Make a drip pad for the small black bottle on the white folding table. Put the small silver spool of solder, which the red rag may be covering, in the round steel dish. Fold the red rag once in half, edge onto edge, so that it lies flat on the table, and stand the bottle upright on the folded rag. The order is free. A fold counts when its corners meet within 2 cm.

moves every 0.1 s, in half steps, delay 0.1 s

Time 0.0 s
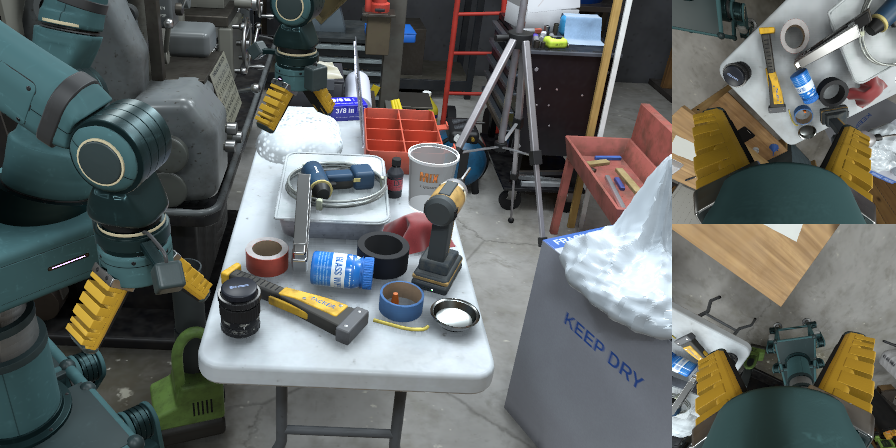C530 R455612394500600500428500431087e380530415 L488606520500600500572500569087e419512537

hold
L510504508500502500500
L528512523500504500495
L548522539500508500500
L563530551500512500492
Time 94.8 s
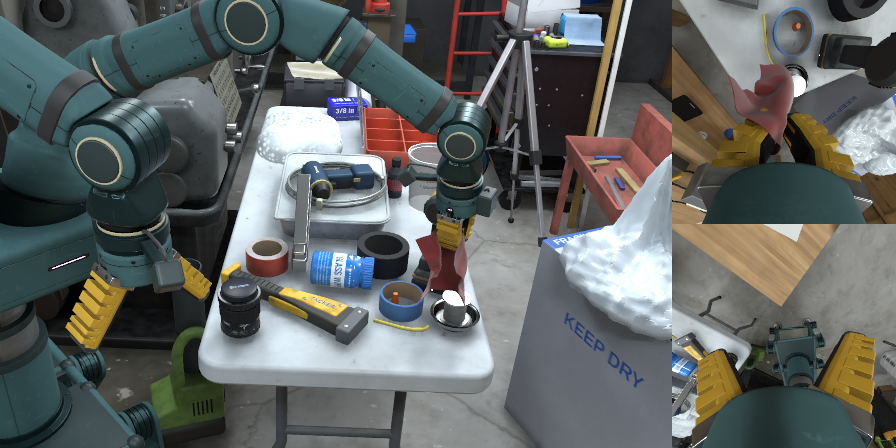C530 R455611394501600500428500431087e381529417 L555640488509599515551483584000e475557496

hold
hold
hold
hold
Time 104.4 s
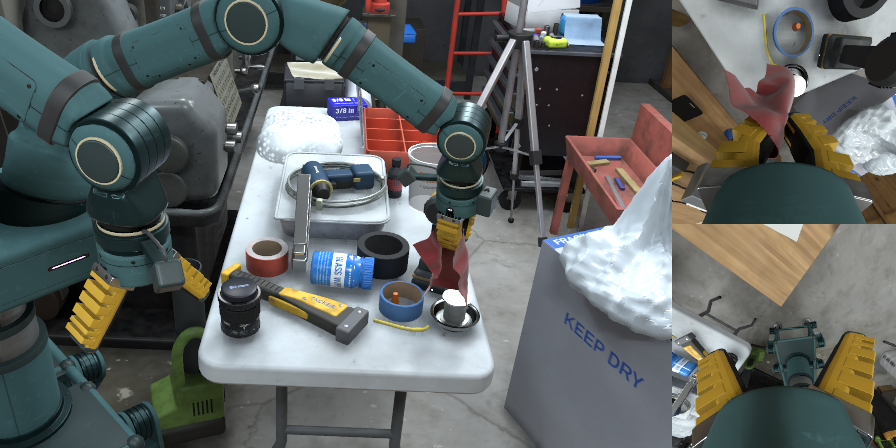C530 R455611394501600500428500431087e381529417 L555640488509599515551483584000e475557496

hold
hold
hold
hold
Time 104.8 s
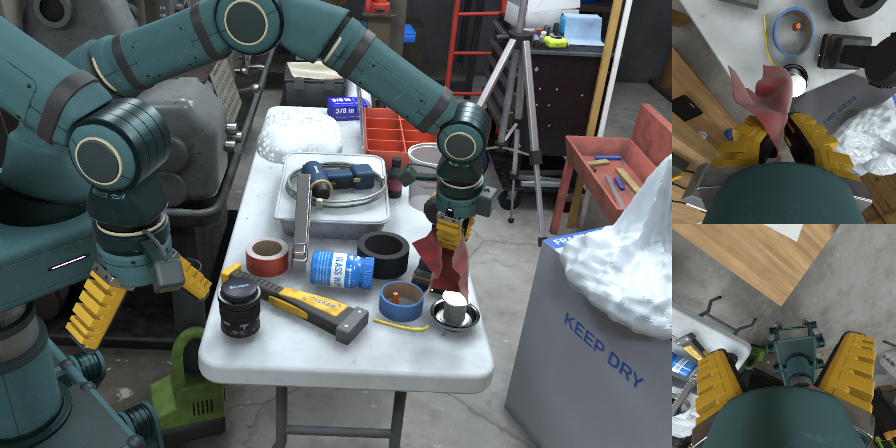C530 R455611394501600500428500431087e381529417 L555640488509599515551483584000e475557496

hold
hold
hold
hold
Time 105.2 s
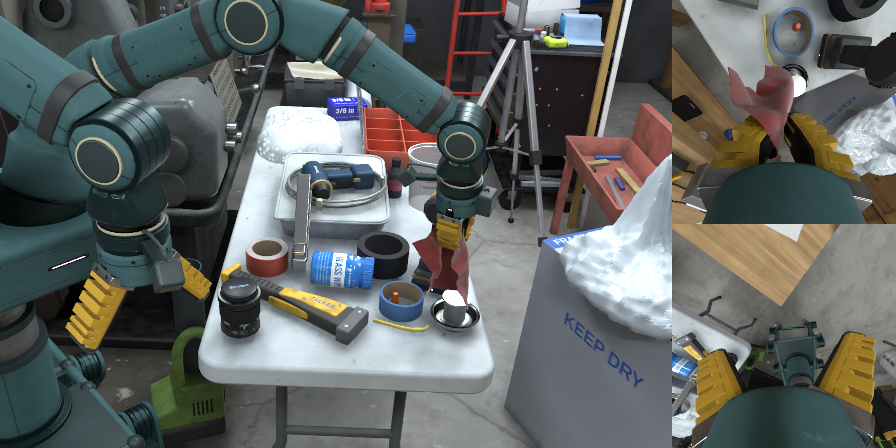C530 R455611394501600500428500431087e381529417 L555640488509599515551483584000e475557496

hold
hold
hold
hold
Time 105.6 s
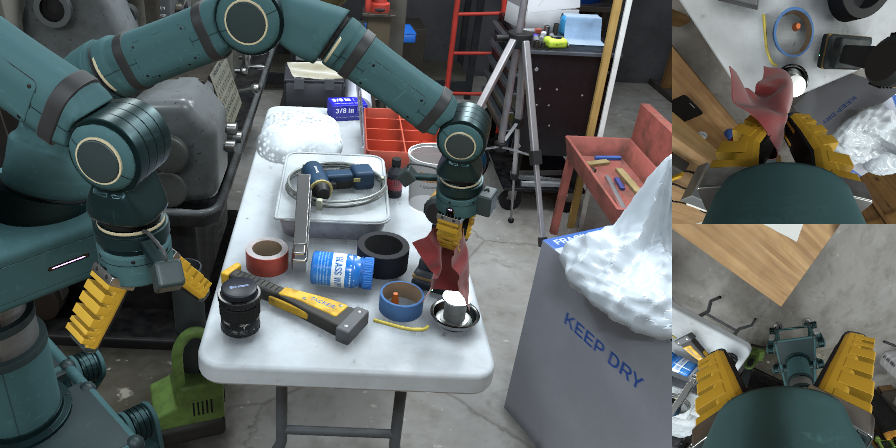C530 R455611394501600500428500431087e381529417 L555640488509599515551483584000e475557496

hold
hold
hold
hold
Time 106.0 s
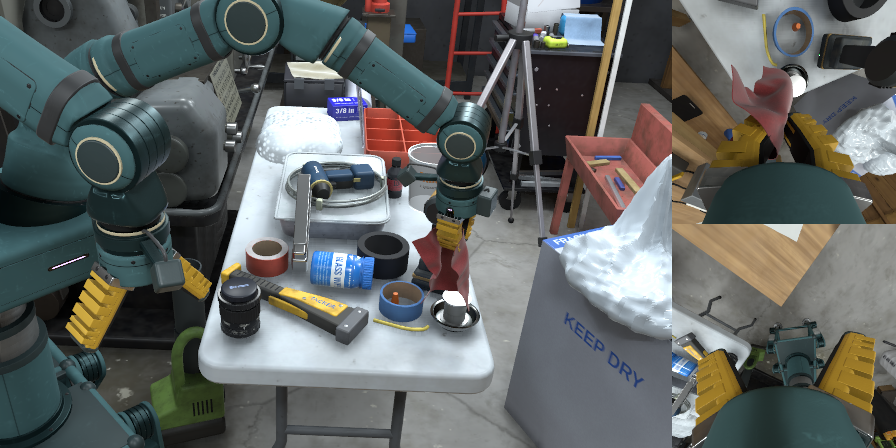C530 R455611394501600500428500431087e381529417 L555640488509599515551483584000e475557496

hold
hold
hold
hold
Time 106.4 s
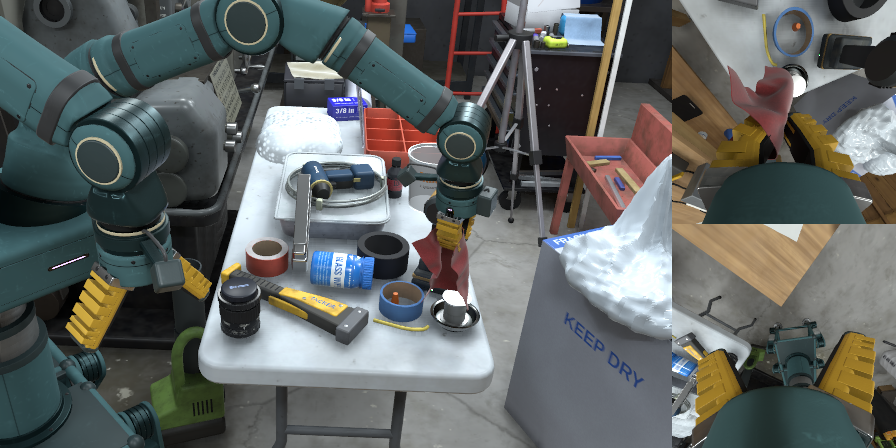C530 R455611394501600500428500431087e381529417 L555640488509599515551483584000e475557496

hold
hold
hold
hold
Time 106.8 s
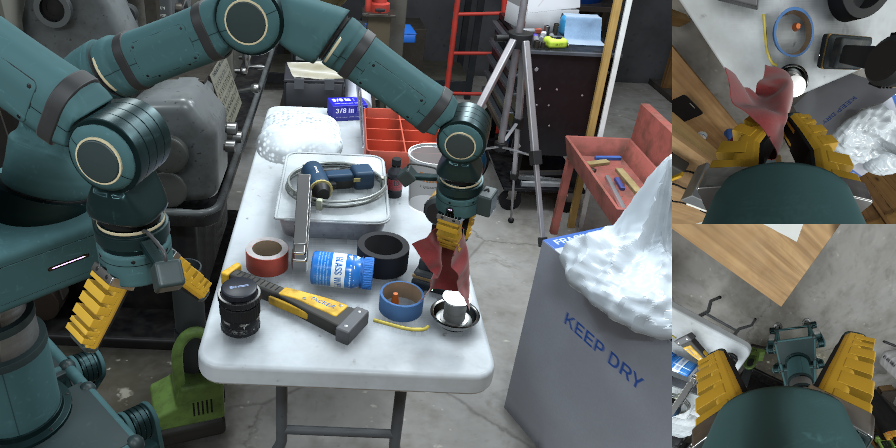C530 R455611394501600500428500431087e381529417 L555640488509599515551483584000e475557496

hold
hold
hold
hold
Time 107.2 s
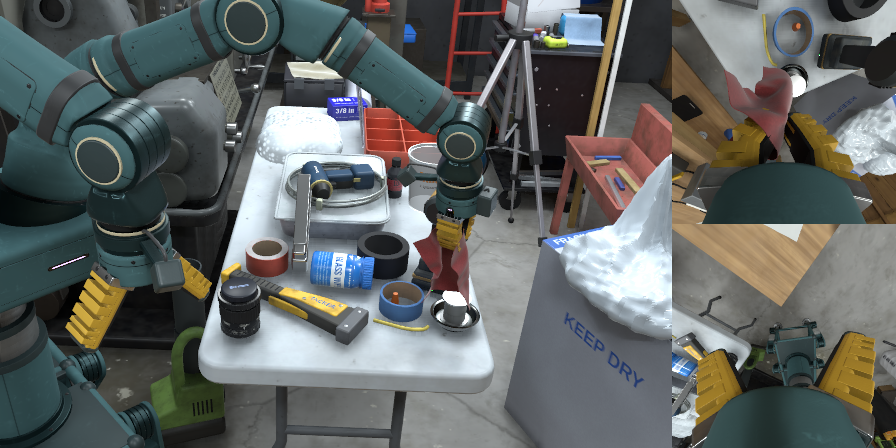C530 R455611394501600500428500431087e381529417 L555640488509599515551483584000e475557496

hold
hold
hold
hold
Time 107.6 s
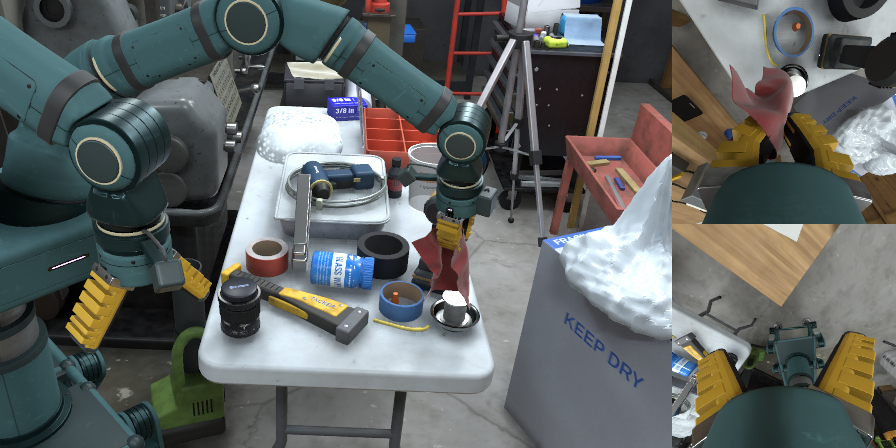C530 R455611394501600500428500431087e381529417 L555640488509599515551483584000e475557496

hold
hold
hold
hold
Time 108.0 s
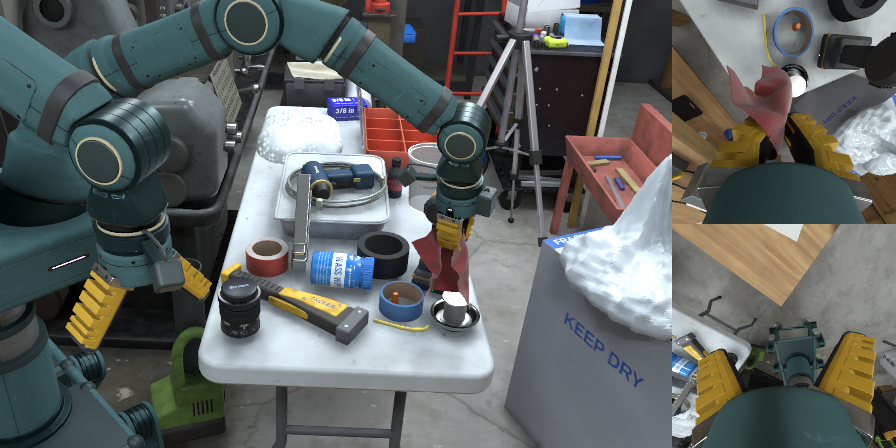C530 R455611394501600500428500431087e381529417 L555640488509599515551483584000e475557496

hold
hold
hold
hold
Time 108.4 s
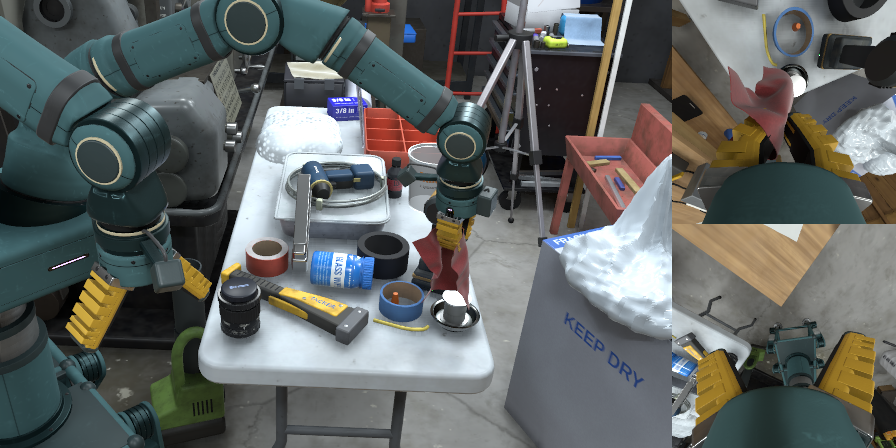C530 R455611394501600500428500431087e381529417 L555640488509599515551483584000e475557496

hold
hold
hold
hold
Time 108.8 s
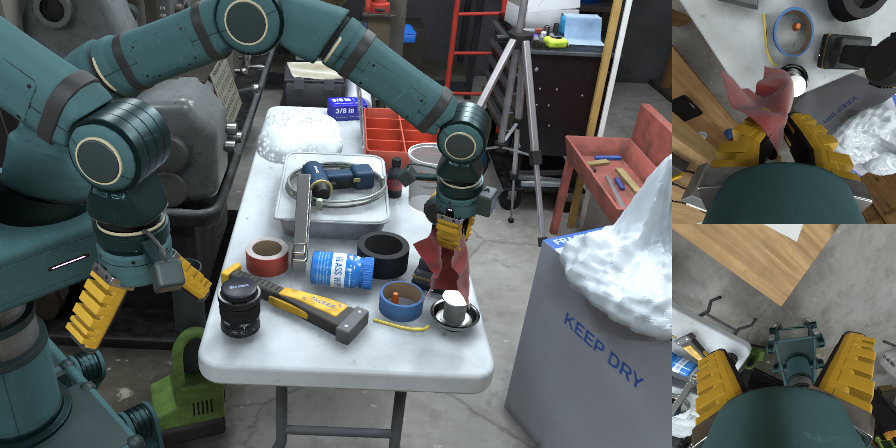C530 R455611394501600500428500431087e381529417 L555640488509599515551483584000e475557496

hold
hold
hold
hold
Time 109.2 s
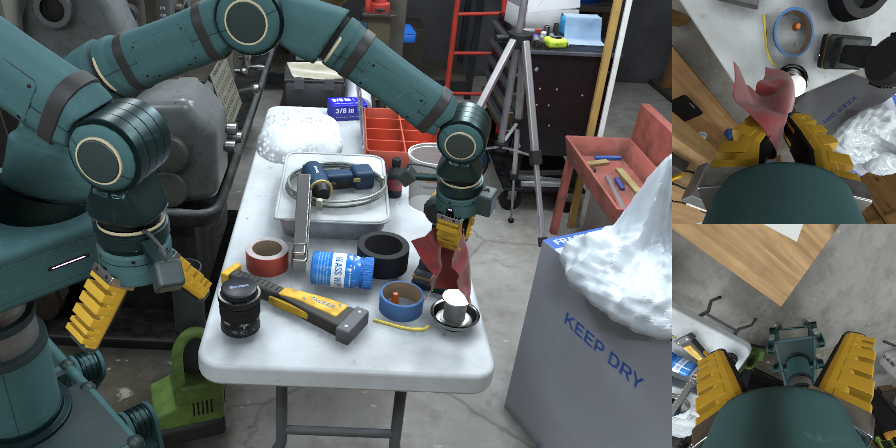C530 R455611394501600500428500431087e381529417 L555640488509599515551483584000e475557496

hold
hold
hold
hold
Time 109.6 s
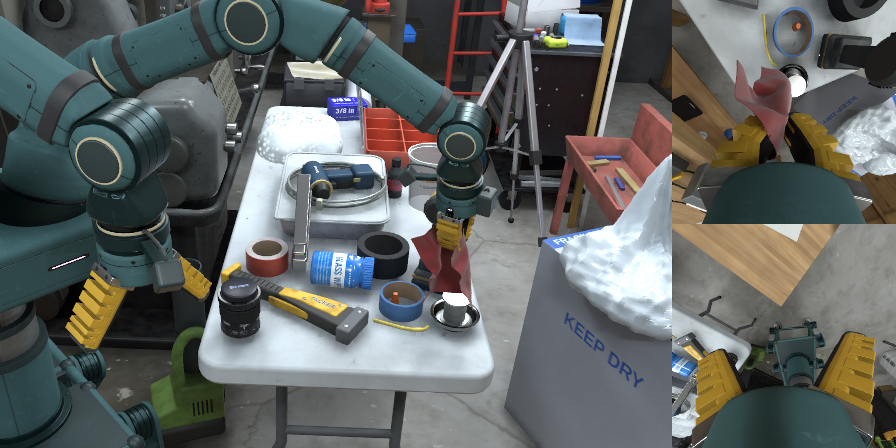C530 R455611394501600500428500431087e381529417 L555640488509599515551483584000e475557496

hold
hold
hold
hold
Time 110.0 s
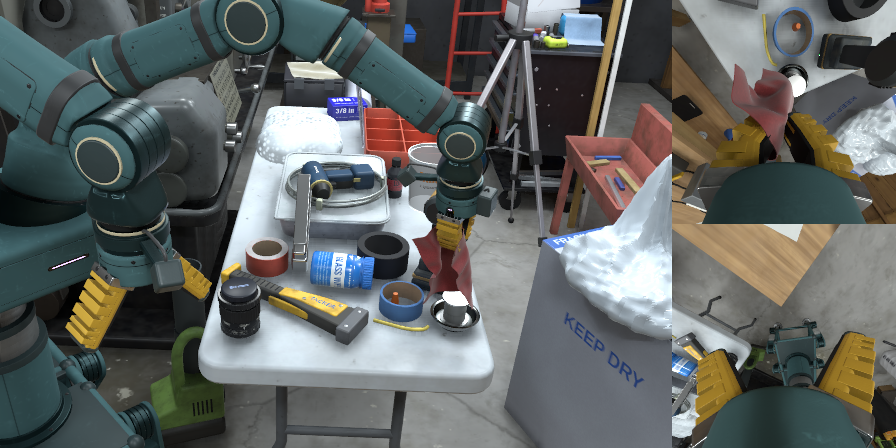C530 R455611394501600500428500431087e381529417 L555640488509599515551483584000e475557496

hold
hold
hold
hold
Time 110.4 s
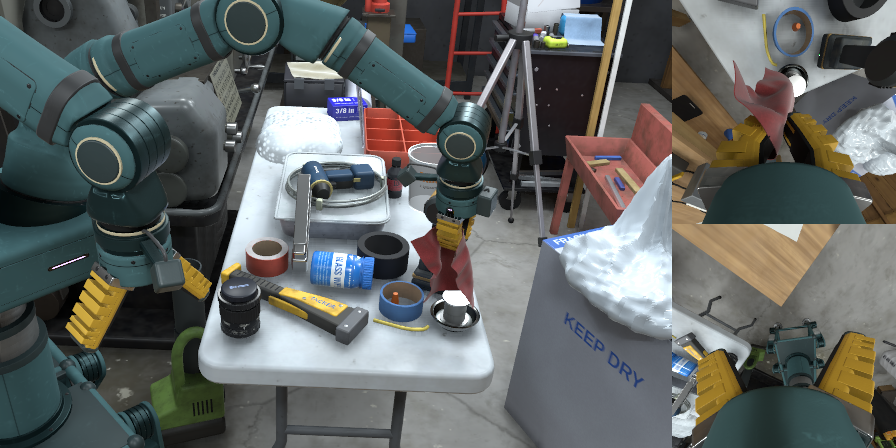C530 R455611394501600500428500431087e381529417 L555640488509599515551483584000e475557496

hold
hold
hold
hold
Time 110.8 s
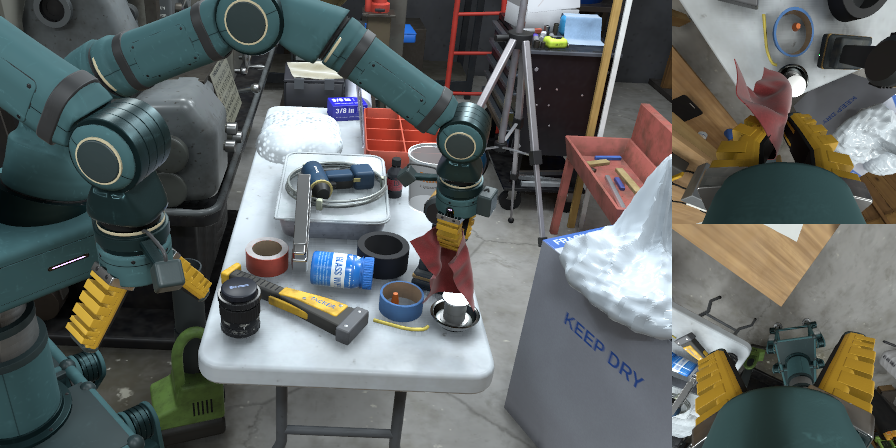C530 R455611394501600500428500431087e381529417 L555640488509599515551483584000e475557496

hold
hold
hold
hold
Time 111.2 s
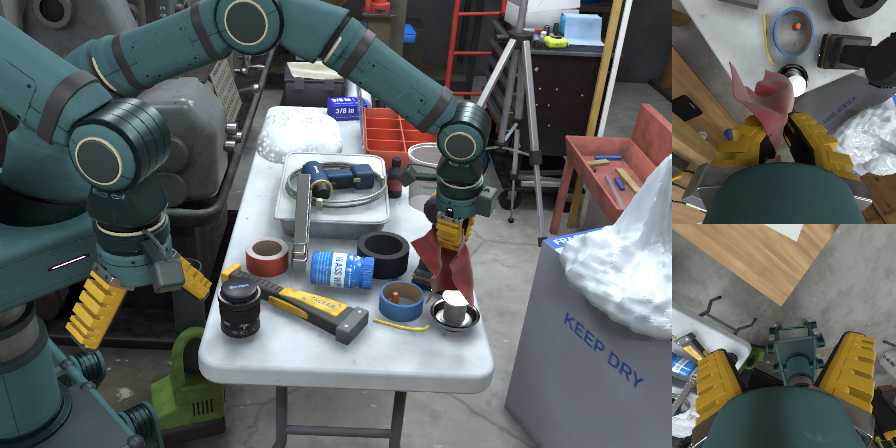C530 R455611394501600500428500431087e381529417 L555640488509599515551483584000e475557496

hold
hold
hold
hold
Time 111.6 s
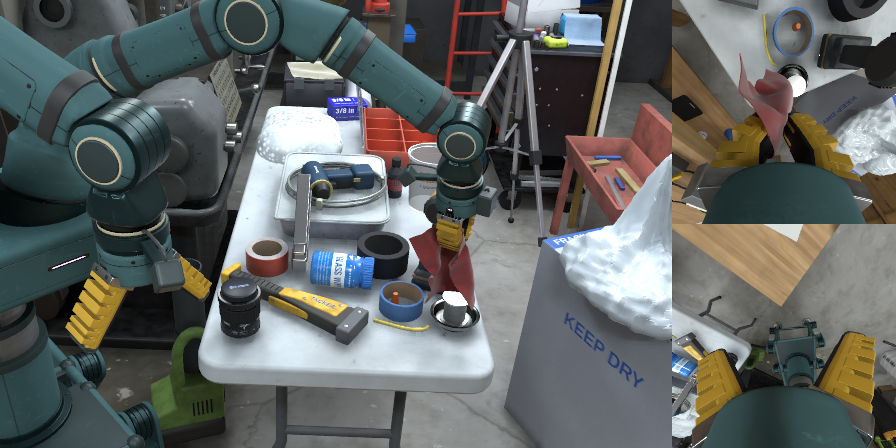C530 R455611394501600500428500431087e381529417 L555640488509599515551483584000e475557496

hold
hold
hold
hold
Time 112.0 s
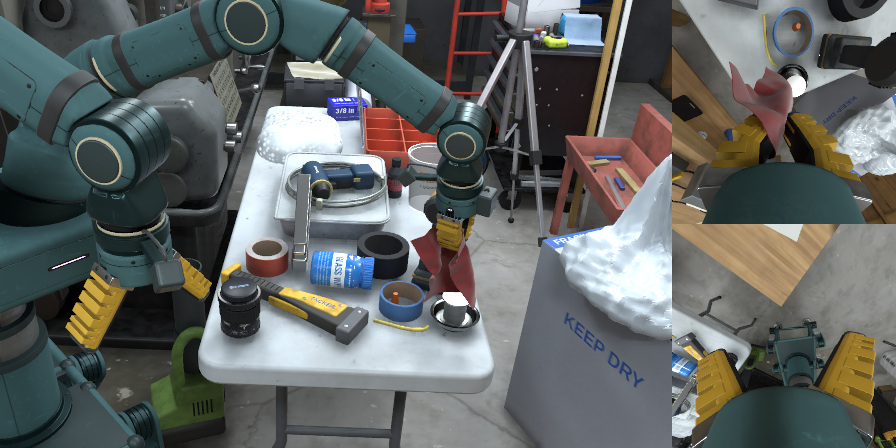C530 R455611394501600500428500431087e381529417 L555640488509599515551483584000e475557496

hold
hold
hold
hold
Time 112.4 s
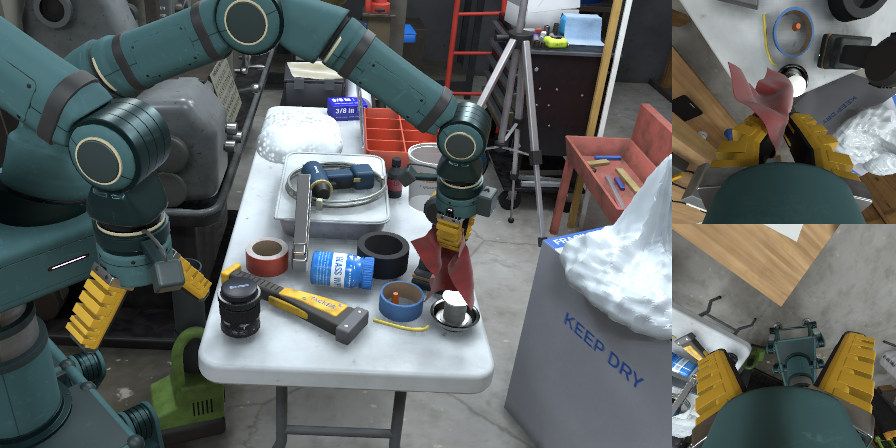C530 R455611394501600500428500431087e381529417 L555640488509599515551483584000e475557496

hold
hold
hold
hold
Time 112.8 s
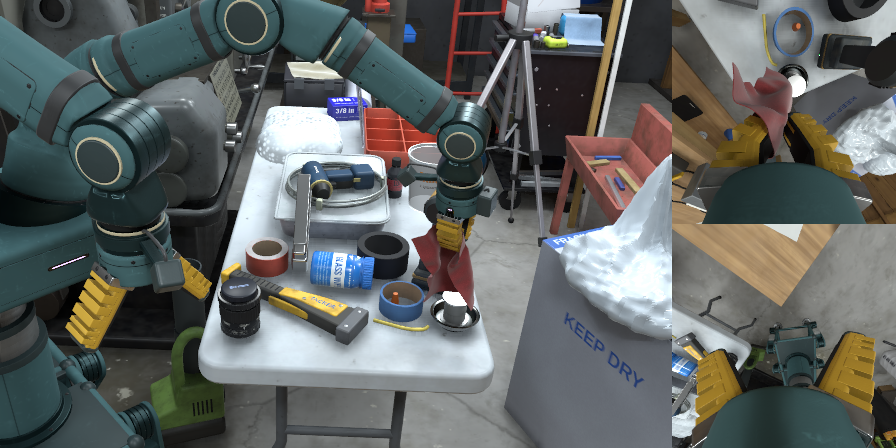C530 R455611394501600500428500431087e381529417 L555640488509599515551483584000e475557496

hold
hold
hold
hold
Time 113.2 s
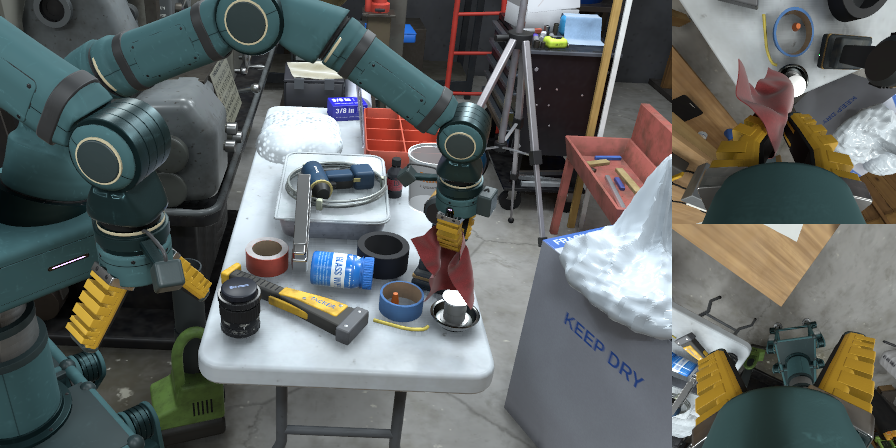C530 R455611394501600500428500431087e381529417 L555640488509599515551483584000e475557496

hold
hold
hold
hold
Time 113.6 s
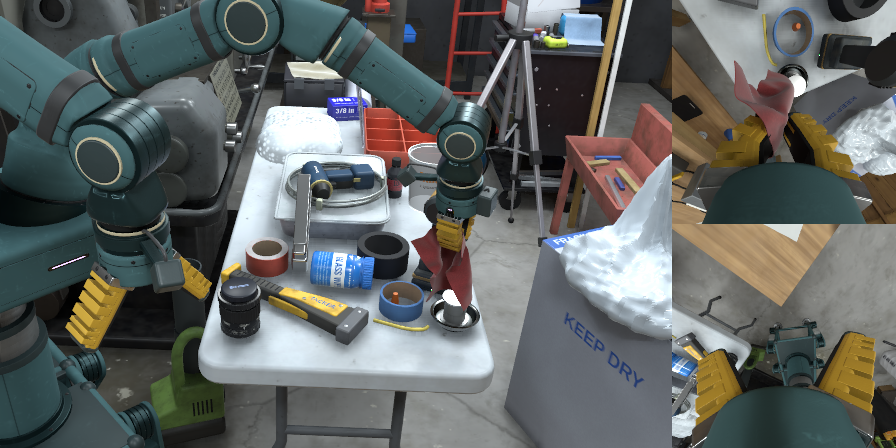C530 R455611394501600500428500431087e381529417 L555640488509599515551483584000e475557496

hold
hold
hold
hold
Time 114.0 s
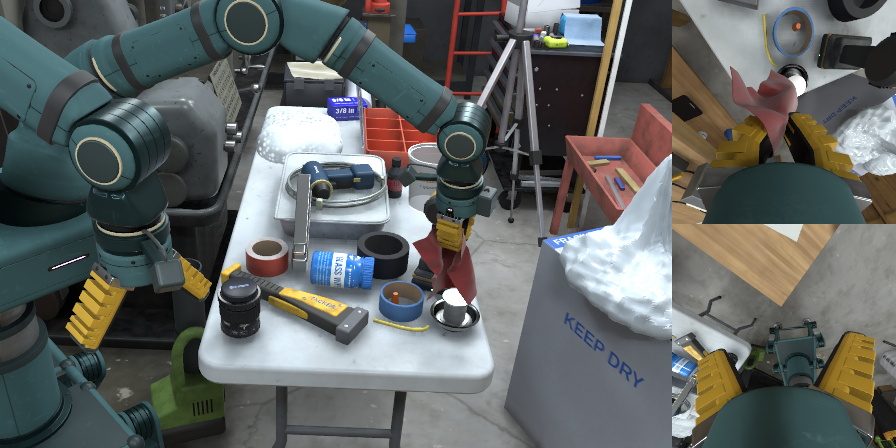C530 R455611394501600500428500431087e381529417 L555640488509599515551483584000e475557496

hold
hold
hold
hold
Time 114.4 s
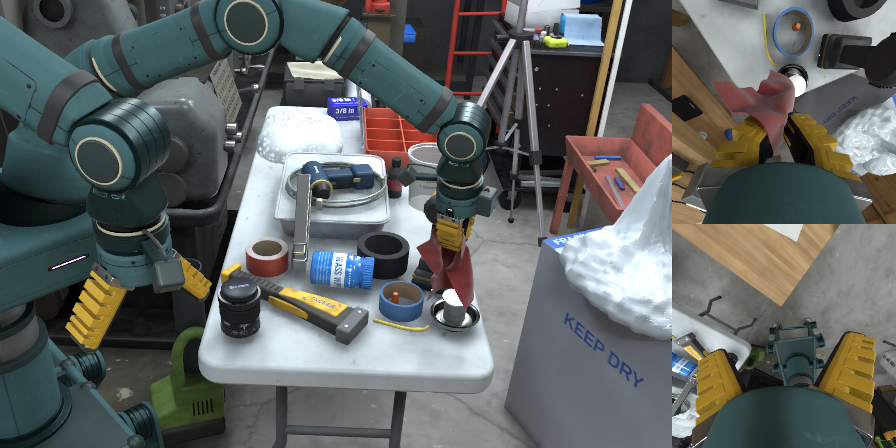C530 R455611394501600500428500431087e381529417 L555640488509599515551483584000e475557496

hold
hold
hold
hold
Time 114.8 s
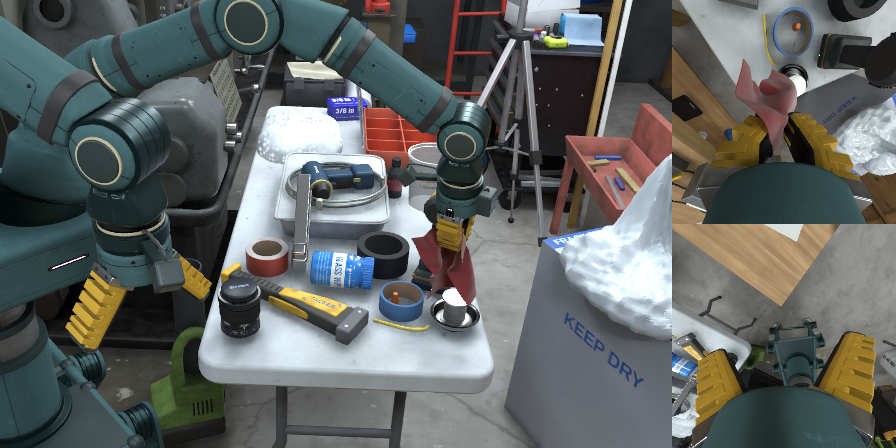C530 R455611394501600500428500431087e381529417 L555640488509599515551483584000e475557496

hold
hold
hold
hold
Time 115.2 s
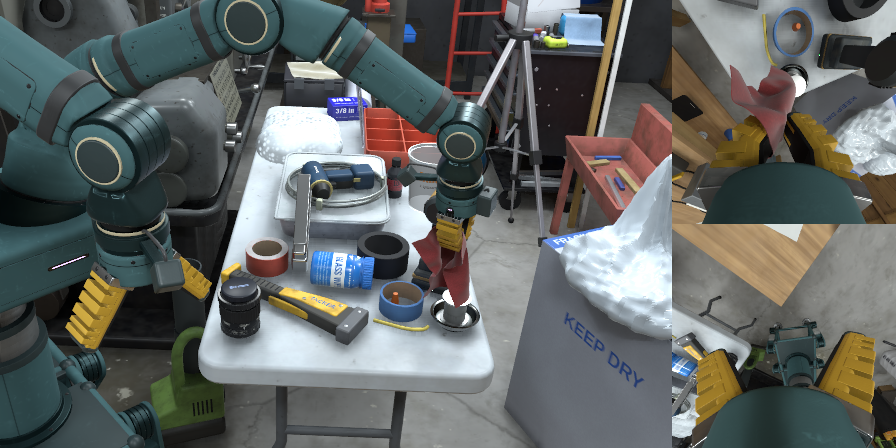C530 R455611394501600500428500431087e381529417 L555640488509599515551483584000e475557496

hold
hold
hold
hold
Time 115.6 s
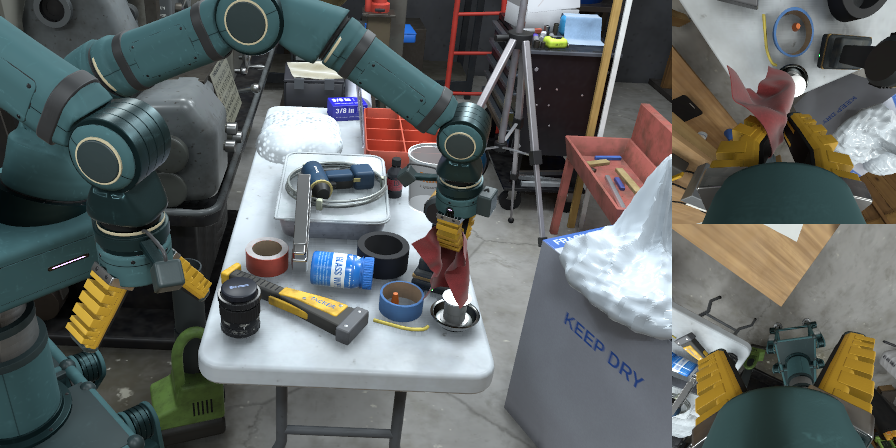C530 R455611394501600500428500431087e381529417 L555640488509599515551483584000e475557496

hold
hold
hold
hold
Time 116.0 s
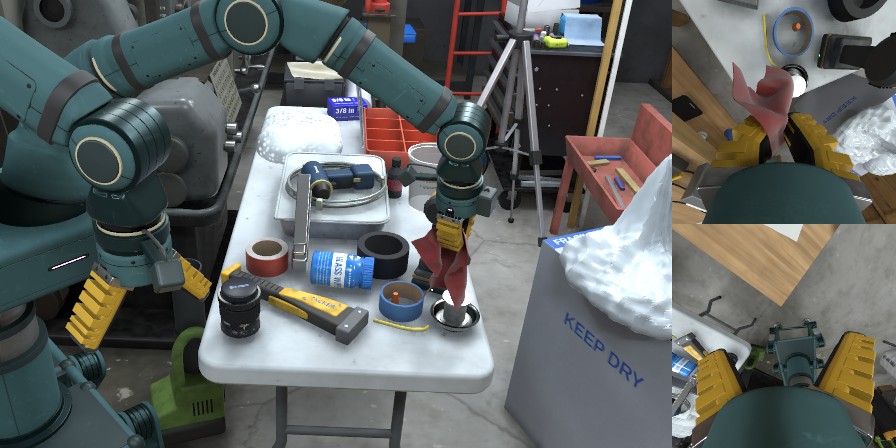C530 R455611394501600500428500431087e381529417 L555640488509599515551483584000e475557496

hold
hold
hold
hold
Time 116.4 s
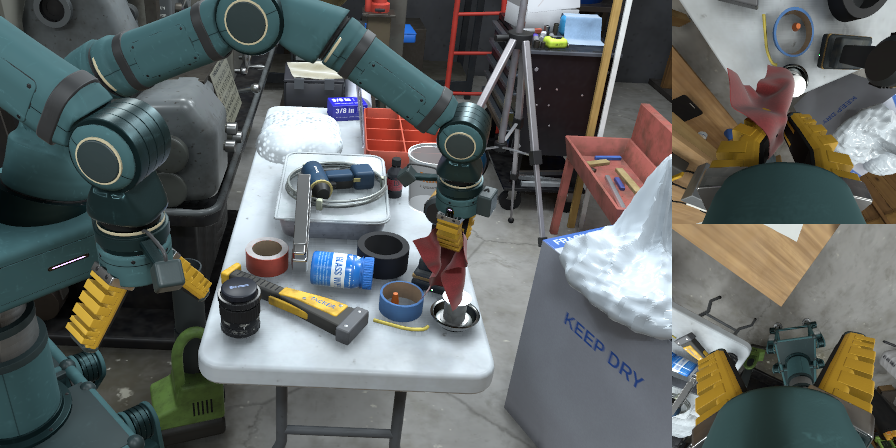C530 R455611394501600500428500431087e381529417 L555640488509599515551483584000e475557496

hold
hold
hold
hold
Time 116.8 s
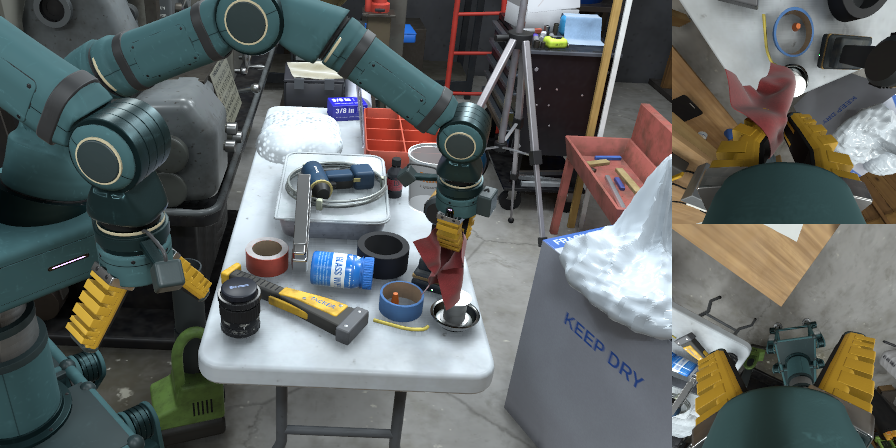C530 R455611394501600500428500431087e381529417 L555640488509599515551483584000e475557496

hold
hold
hold
hold
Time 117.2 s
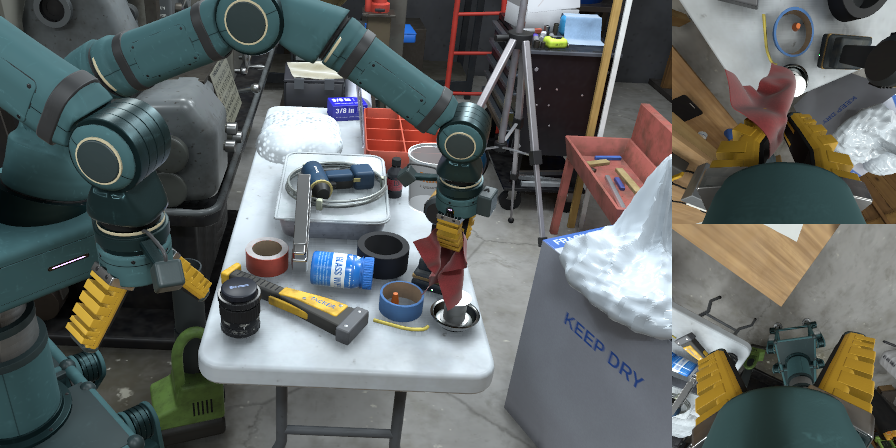C530 R455611394501600500428500431087e381529417 L555640488509599515551483584000e475557496

hold
hold
hold
hold
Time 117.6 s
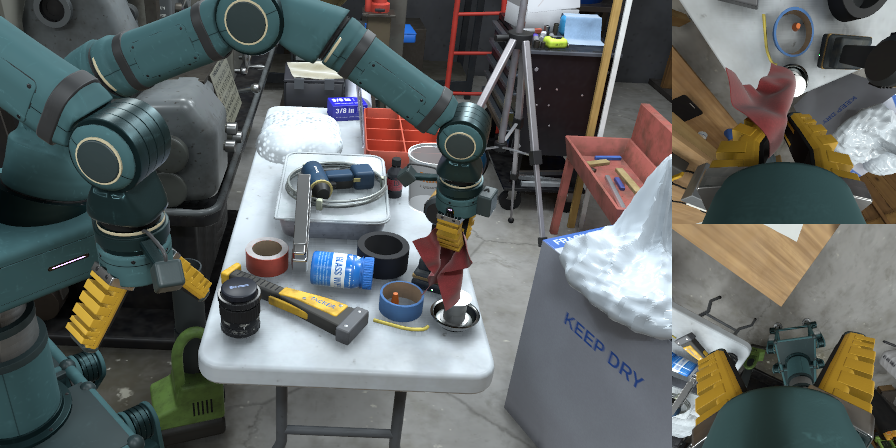C530 R455611394501600500428500431087e381529417 L555640488509599515551483584000e475557496

hold
hold
hold
hold
